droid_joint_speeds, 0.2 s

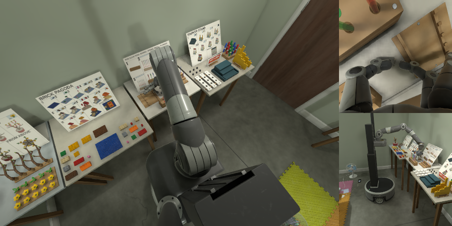R joints 5 69 -12 69 -138 -62 105, 688 -98 798, -10 17 -98, 43 89 11, 16, tips 0 -20 158, 30 124 157, 0 18 160, -30 125 157. Torso joints 840. Base. Head -25 60. Camera 1 129 1692, 45 -21 -87, -42 -91 0

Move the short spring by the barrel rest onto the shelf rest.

[0.07, 0.05, 0.11, -0.03, -0.14, 0.06, 0.04, 0.90, 0.000, 0.000, 0.000, 0.000, 0.000, 0.000, 0.000, 0.000, 0.000, 0.000, 0.000, 0.000, -0.002, 0.000, 0.000, 0.00, 0.00, 0.00]
